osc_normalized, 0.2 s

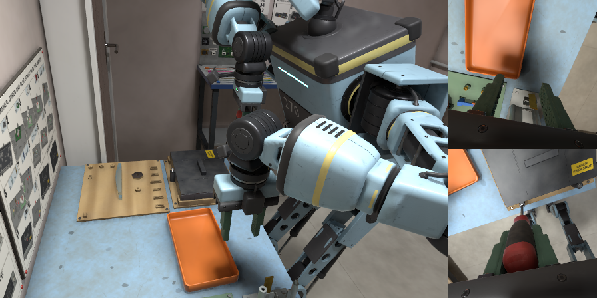R 303 58 1040, -1 3 -100, -14 -99 -3, 29. L 392 321 959, 0 0 -100, -100 2 0, 50. Base. Camera 599 758 1399, -30 -82 -48, -95 29 9

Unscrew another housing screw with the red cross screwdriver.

[0.005, -0.005, 0.000, 0.000, -0.008, 0.674, 1.00, 0.000, 0.000, 0.000, 0.000, 0.000, 0.000, 0.09, 0.000, 0.000, 0.000]
